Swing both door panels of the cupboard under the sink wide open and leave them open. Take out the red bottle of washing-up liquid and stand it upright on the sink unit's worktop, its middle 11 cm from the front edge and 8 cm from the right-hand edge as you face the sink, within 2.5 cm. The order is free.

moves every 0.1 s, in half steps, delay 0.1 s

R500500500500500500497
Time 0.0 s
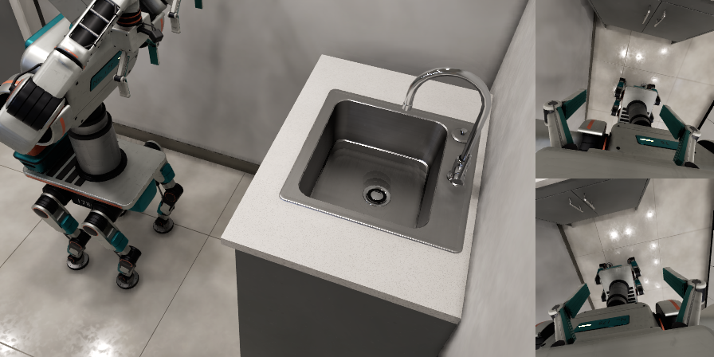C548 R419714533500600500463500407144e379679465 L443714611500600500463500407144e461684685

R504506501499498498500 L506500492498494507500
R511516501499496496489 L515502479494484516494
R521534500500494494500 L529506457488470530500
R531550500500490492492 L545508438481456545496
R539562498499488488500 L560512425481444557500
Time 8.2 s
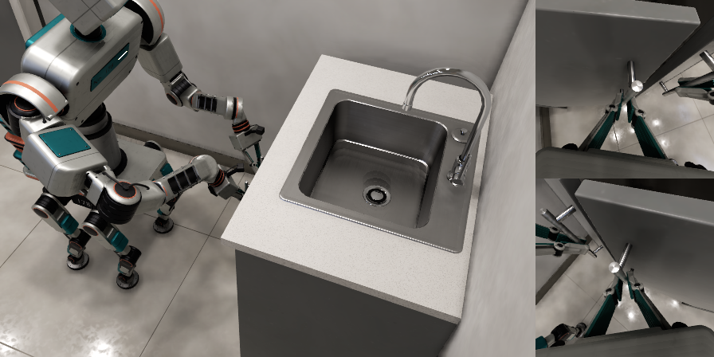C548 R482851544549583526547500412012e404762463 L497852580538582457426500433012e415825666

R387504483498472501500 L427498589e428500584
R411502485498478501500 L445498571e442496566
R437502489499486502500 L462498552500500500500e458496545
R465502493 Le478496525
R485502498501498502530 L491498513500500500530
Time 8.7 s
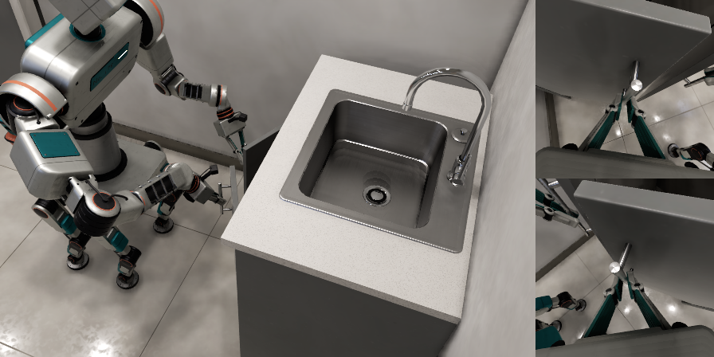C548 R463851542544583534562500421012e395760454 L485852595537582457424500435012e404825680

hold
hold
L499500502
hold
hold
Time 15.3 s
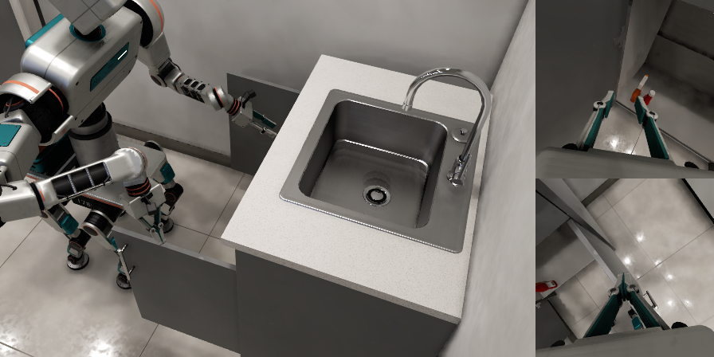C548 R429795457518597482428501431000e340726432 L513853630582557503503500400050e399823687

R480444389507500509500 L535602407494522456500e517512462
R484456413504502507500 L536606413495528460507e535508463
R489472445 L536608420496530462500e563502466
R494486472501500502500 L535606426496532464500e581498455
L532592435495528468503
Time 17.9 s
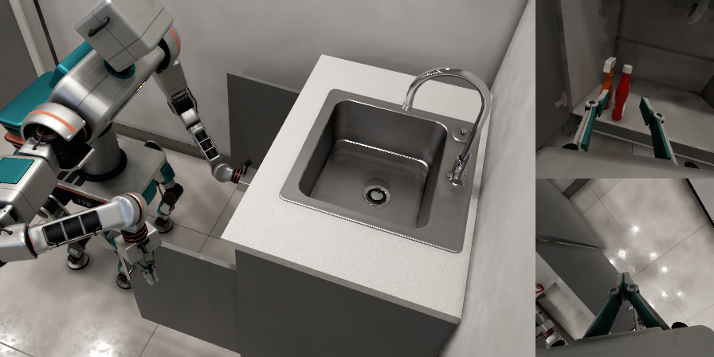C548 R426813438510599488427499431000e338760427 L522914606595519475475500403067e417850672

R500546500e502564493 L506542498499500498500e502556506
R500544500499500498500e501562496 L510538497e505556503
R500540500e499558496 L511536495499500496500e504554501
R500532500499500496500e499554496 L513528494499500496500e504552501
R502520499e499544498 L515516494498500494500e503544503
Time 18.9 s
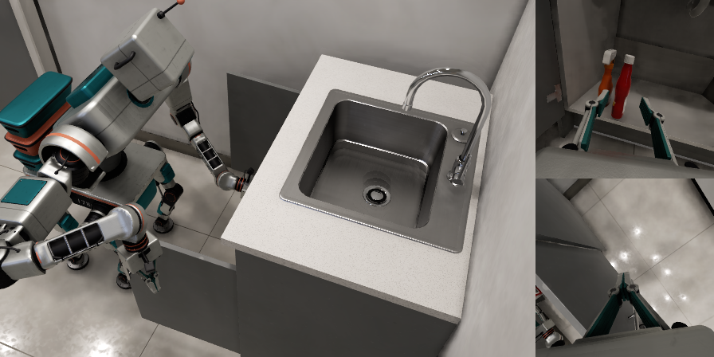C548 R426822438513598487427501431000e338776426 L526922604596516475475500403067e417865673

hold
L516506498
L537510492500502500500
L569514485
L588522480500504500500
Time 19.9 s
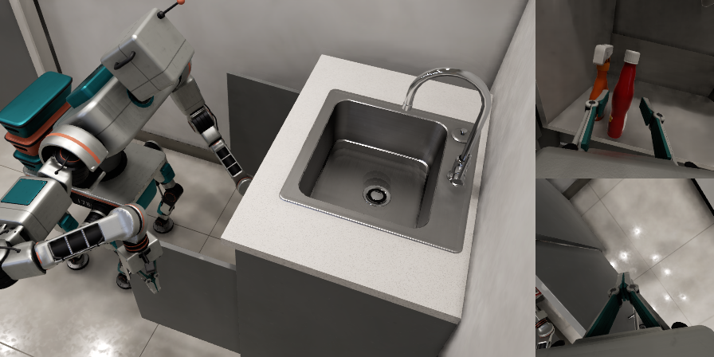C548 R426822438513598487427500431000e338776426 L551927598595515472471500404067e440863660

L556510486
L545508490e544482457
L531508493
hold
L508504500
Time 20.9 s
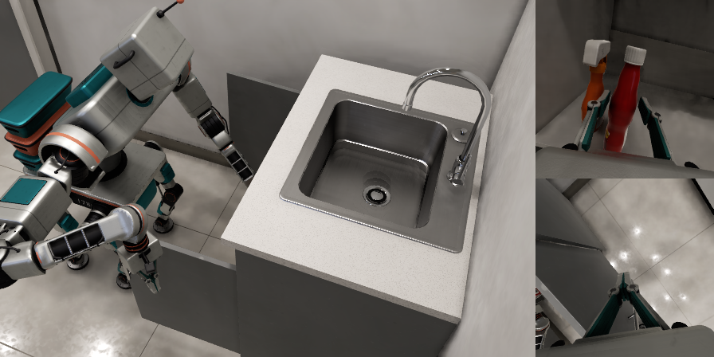C548 R426822438513598487427500431000e338776426 L560929596595516472471500404048e449860651

L500500500500500500490
L500500500500500500490
L498500501500500500490
L496492501
L492482502
L479468506
L460456513
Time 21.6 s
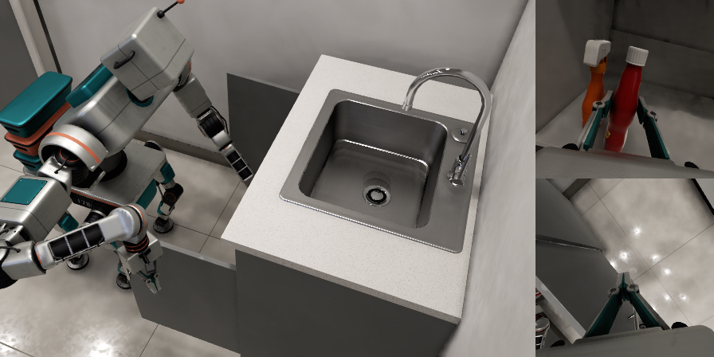C548 R426822438513598487427500431000e338776426 L559928596595516472472500404049e447861655

L433456521
L410458529
L396458531
L388452531
L387442527
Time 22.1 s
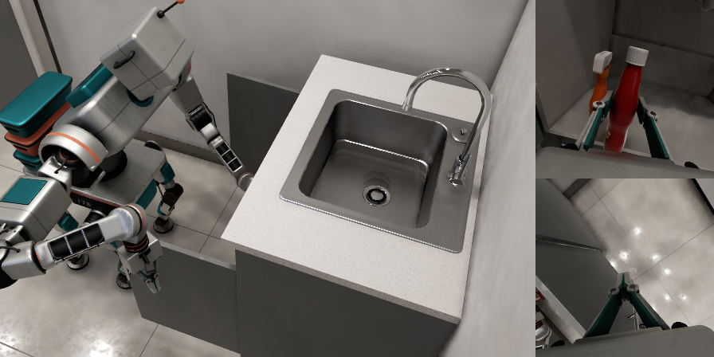C548 R426822438513598487427501431000e338776426 L543920601594517472471500404049e428864670

L390438524
L410446521
L434460516
L463476510
hold
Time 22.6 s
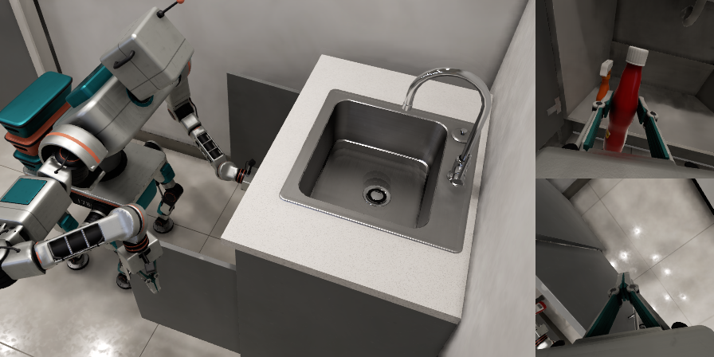C548 R426822438513598487427501431000e338776426 L525910605595517472471500404049e412862681

hold
hold
hold
R500494500 L502492501
R500480500499500498500e500494500 L509476502499500498500e495488495
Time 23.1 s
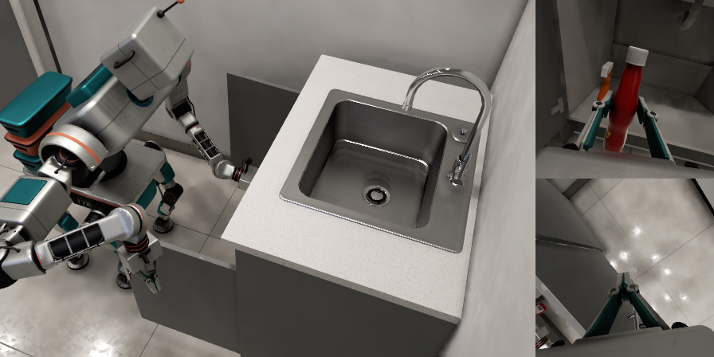C548 R426822438513598487427500431000e338776426 L523909606595516472471500404049e411862681

R502458499e501482502 L513454501497500497500e491474490
R500438500499500496500e501470504 L514430498496500495500e487460485
R500424500499500496500e503460503 L510418497e484452488
R500424500e504456505 L508420498e483450490
R498432501e504454505 L504428499499500498500e487448491
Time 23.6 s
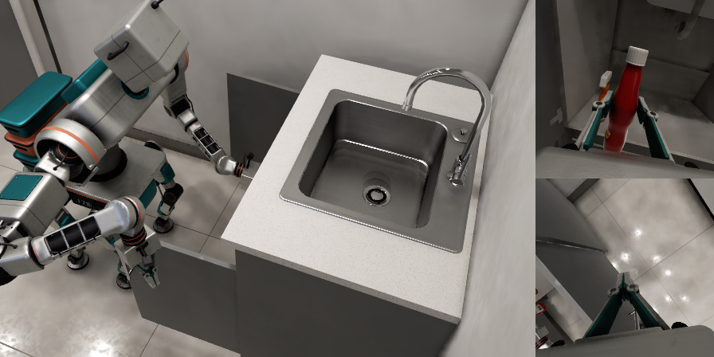C548 R426811438515598486427502431000e338770427 L526898605595513472471499404049e409855679

R498440501e502454506 L500436500e490446492
R498444501e500450508 L498442501e490444492
R498444501e500448508 L496444501e490444492
R498450501e500446508 L492452502501500502500e488444493
R498460501501500504500e501446510 L488462503501500504500e488444493
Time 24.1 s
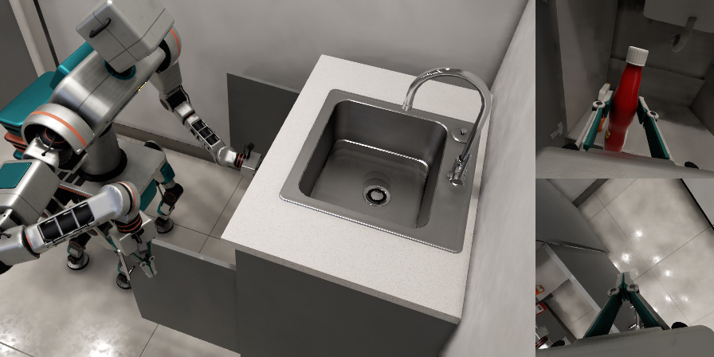C548 R426799438516598486427502431000e338760428 L526885605595513471471499404049e407844678

Re499448511 L485480506e490444494
R500494500501500504500e500466506 L485498506503500503500e493462496
R500506500 L487510506e495478495
R500504500501500502500 Le498486494
hold
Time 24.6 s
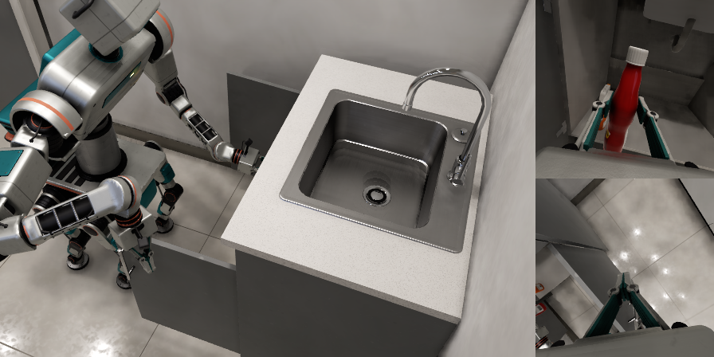C548 R426796438513598487427500431000e338754430 L524883606595515472471500404049e406837677

hold
hold
hold
L491480490500504500500
L476468480500512500500
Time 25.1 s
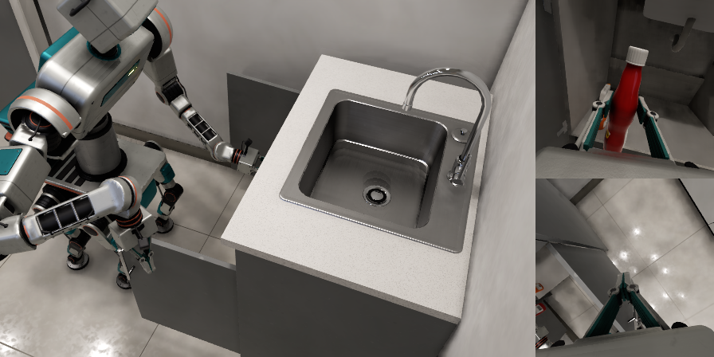C548 R426796438513598487427500431000e338754430 L523883606595516472471500404049e405837677

L454444461500522500500
L436424447498532499500
R500498500 L424408434499540498500e487478572
L418398429499544498500e503472580
L416392430499544498500e526464586
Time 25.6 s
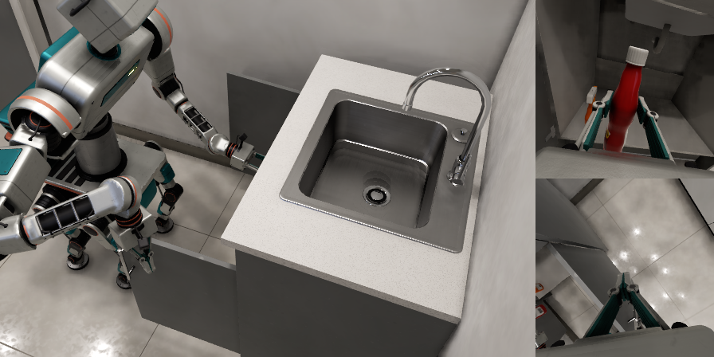C548 R426796438513598487427500431000e338754429 L513871597588517455454500411049e401833688

L415388432497544497500e550454590
L419384431497544497500e575448585
L427384431499542498500
L440382432499538498500
L453380434499536498500
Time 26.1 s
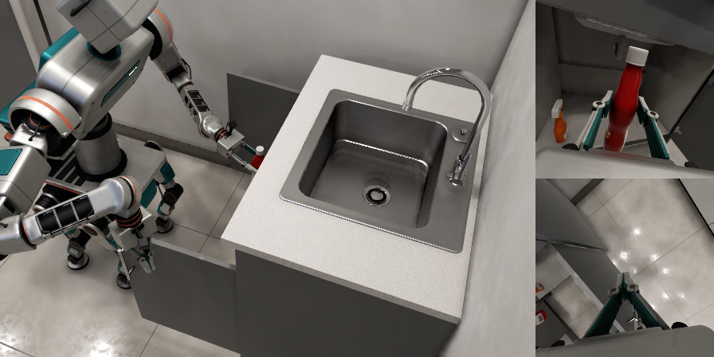C548 R426796438513598487427500431000e338754429 L497849583571516431430500428049e416823704

L465376435499532498500
L477372434499530498500e633434507
L483372432500528500500
L486372433500526500500
L486372435500526500500
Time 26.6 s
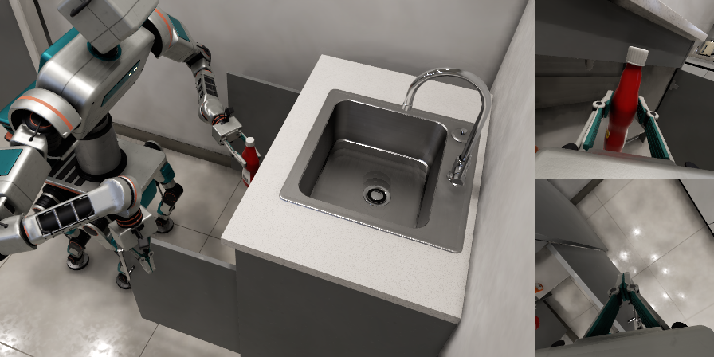C548 R426795438513598487427500431000e338754429 L491824569555516418417500445049e441811706

L488370435499526498500
L490366434499526498500e612420463
L490364434499526498500e611412457
L488362433499526498500e606406450
L487362429500524500500e599404444
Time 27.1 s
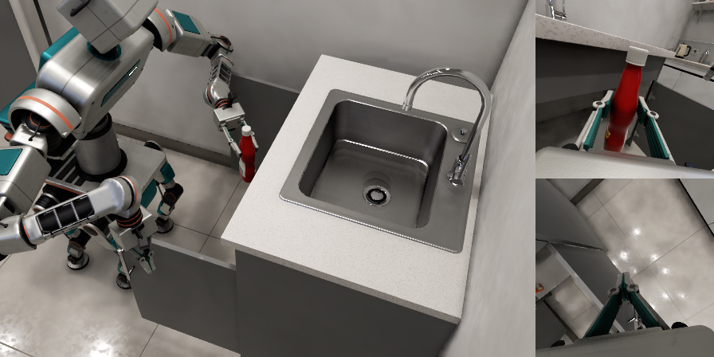C548 R426795438513598487427500431000e338754430 L488798556539516409408500460049e464795698

L488360428500524500500e593398437
L490360428498524501500e584390437
L491362430498526499500
L490366432498526499500
L490368434499524498500
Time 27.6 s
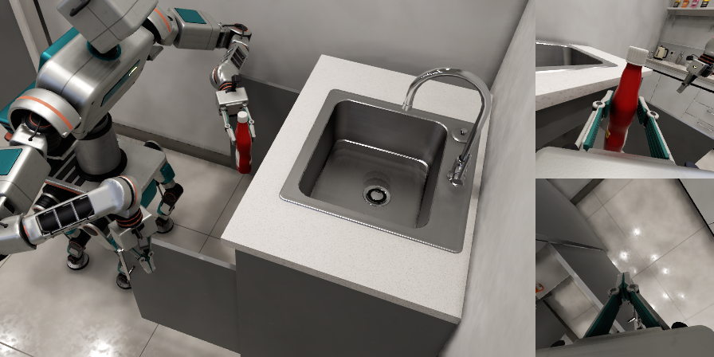C548 R426796438513598487427500431000e338754429 L486771541523516404403499477049e481773685

L488372433499520498500
L492382427
L494392417
L496406404500492500500
L499416390500484500500
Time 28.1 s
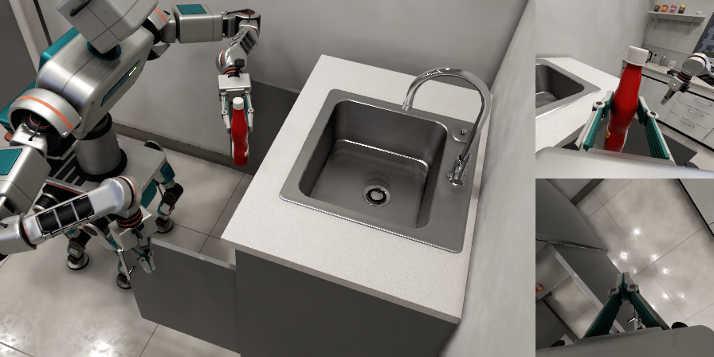C548 R426796438513598487427500431000e338754429 L484747526512516402401500488049e489754669

L504430381498476501500e508474350
L515440375498474499500
L529452374498478499500
L539464373498484501500
L552478372498492501500
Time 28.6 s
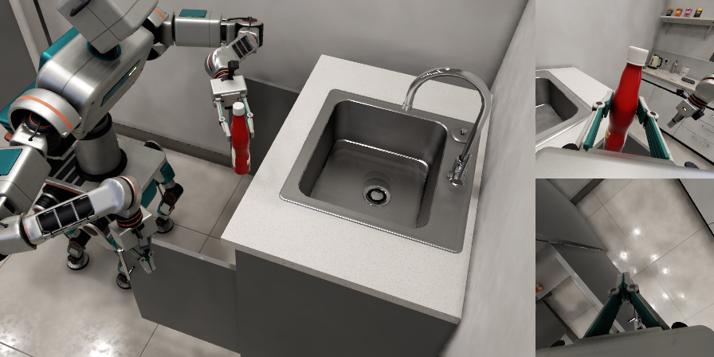C548 R426795438513598487427500431000e338754429 L487734501526516405403500474049e489748639

L558492372498498501500
L562500371498502499500e466472393
L564506372499504498500e459464395
L561510382499506498500
L556514393500506500500
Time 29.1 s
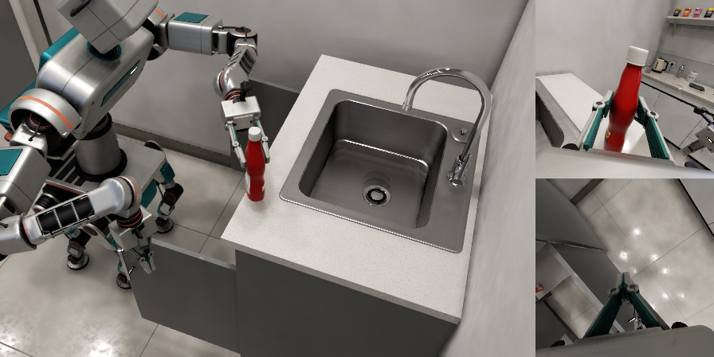C548 R426796438513598487427500431000e338754429 L499734474525516405403500475049e482741617

L547520414
L540528435
L529536455498500499500
L519542470
L511540480
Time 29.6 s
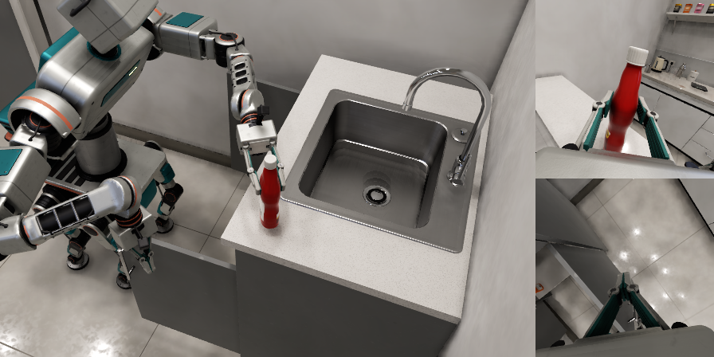C548 R426795438513598487427500431000e338754429 L507739459522516404403500477049e474740603

L507530488
hold
hold
L500502500
hold
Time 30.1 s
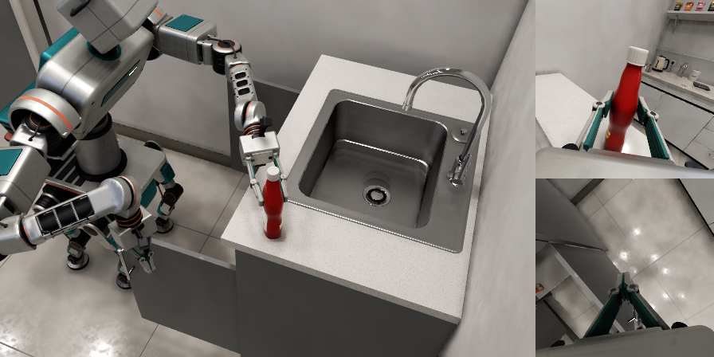C548 R426795438513598487427500431000e338754429 L508743456522515404403500477049e473742601

hold
L500502500501500502539
hold
hold
hold
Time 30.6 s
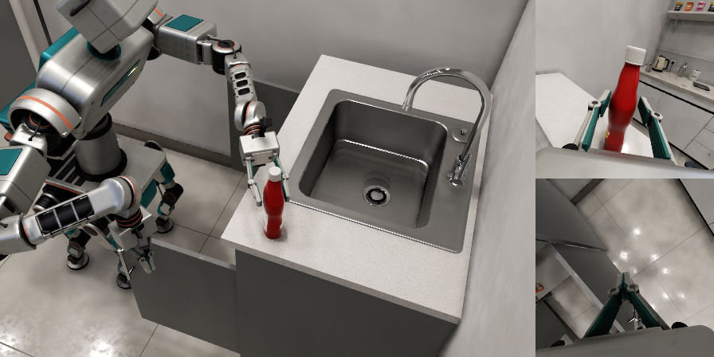C548 R426795438513598487427500431000e338754430 L508744456522515404403500477085e472742601

L501500502
L497494511
L492488525
L485478552
L482468576
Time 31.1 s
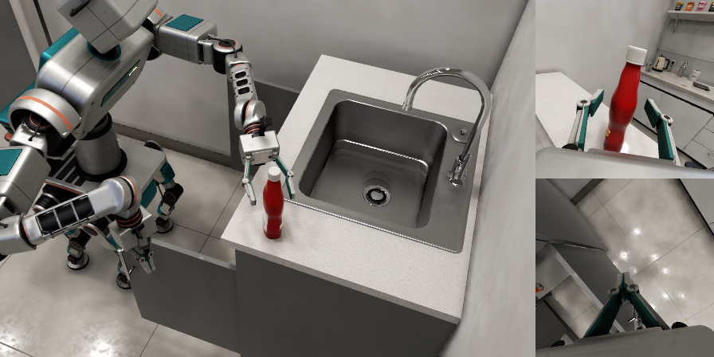C548 R426796438513598487427500431000e338754430 L507743459522516404403499477088e475742605

L480458599e557500602
L477452612e554496612
L474452615e548492613
L471454612e538490606
L477464589e526488586
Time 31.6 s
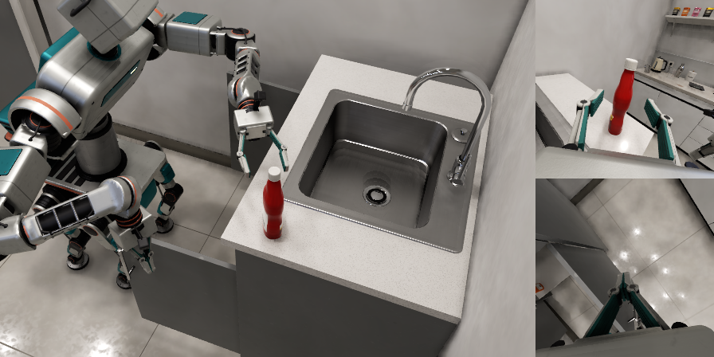C548 R426795438513598487427500431000e338754429 L503735479523515404403499477088e486743626

L485474566
L490484538
hold
hold
hold
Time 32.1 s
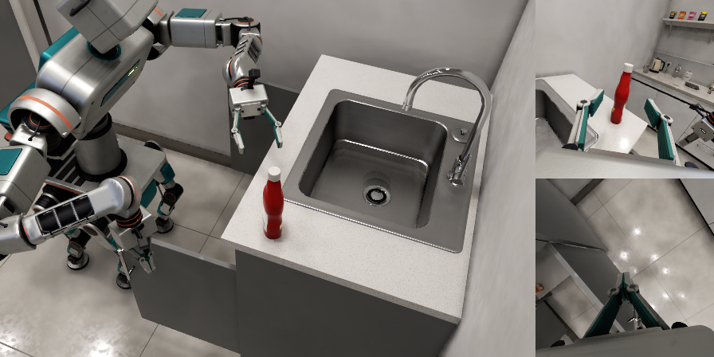C548 R426796438513598487427500431000e338754429 L500730490523515404403499477088e488741634

hold
L500500500
hold
hold
hold
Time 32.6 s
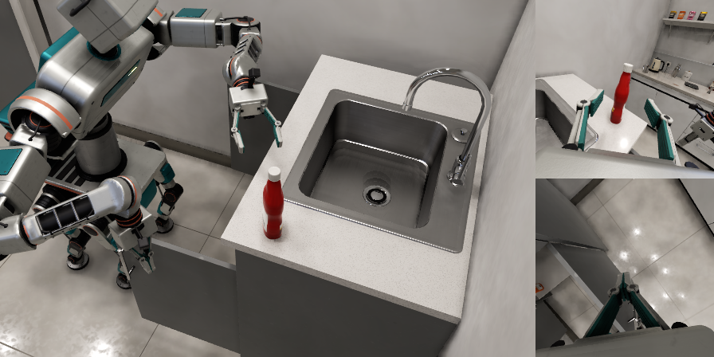C548 R426795438513598487427500431000e338754430 L500730490522516404403499477088e488741635

hold
hold
hold
hold
hold
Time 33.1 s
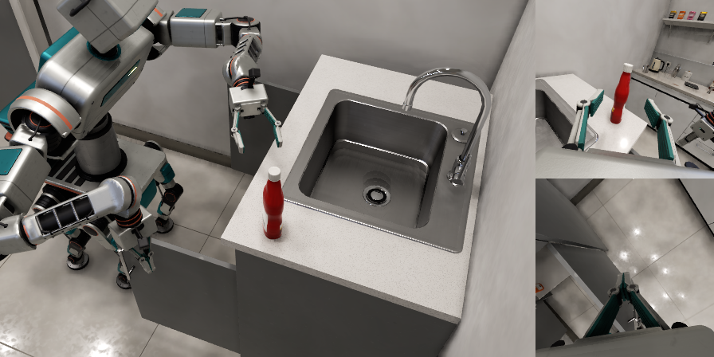C548 R426795438513598487427500431000e338754429 L500730490522516404403499477088e488741635

done
